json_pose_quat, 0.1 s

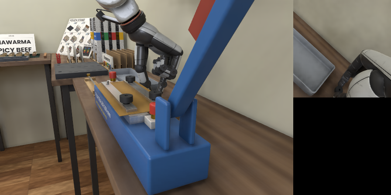R 676 60 29, 0 0 -100, 99 16 0, 6, tips 22 47 177, 23 84 178, 10 64 89, -15 61 80, -31 59 72. Base. Camera 411 -507 205, 37 88 -31, 92 -39 0
{"arm": {"position": [0.676, 0.060, 0.029], "rotation": [0.001, -0.647, -0.762, -0.001], "gripper": 0.006, "thumb": [0.022, 0.047, 0.177], "index": [0.023, 0.084, 0.178], "middle": [0.010, 0.064, 0.089], "ring": [-0.015, 0.061, 0.080], "little": [-0.031, 0.059, 0.072]}, "base": [0.000, 0.000, 0.000]}

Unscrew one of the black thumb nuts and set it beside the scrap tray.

{"arm": {"position": [0.675, 0.060, 0.027], "gripper": 0.000, "thumb": [0.023, 0.057, 0.174], "index": [0.023, 0.074, 0.175], "ring": [-0.014, 0.060, 0.080], "little": [-0.030, 0.059, 0.072]}}
